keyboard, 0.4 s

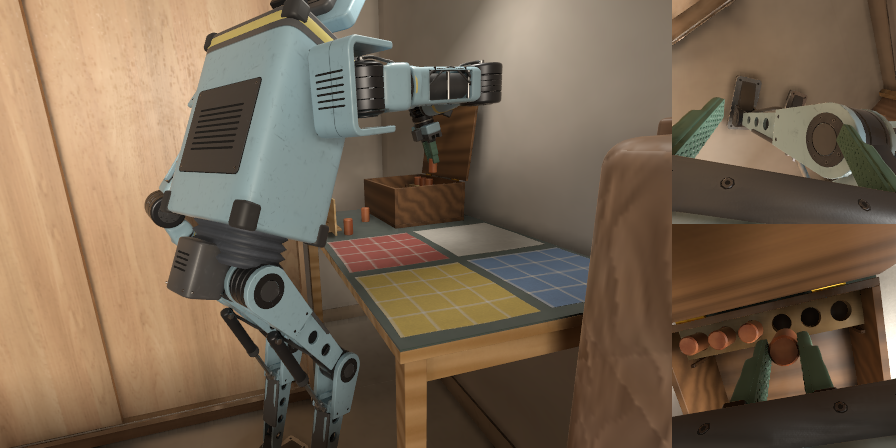R 326 98 1227, 26 96 6, 24 0 -97, 26. L -284 610 1112, 48 87 -10, 72 -46 -51, 110. Base. Camera 1073, -1 24 97, 100 6 0

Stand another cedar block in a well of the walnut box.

R> d8 f38 w8 x10
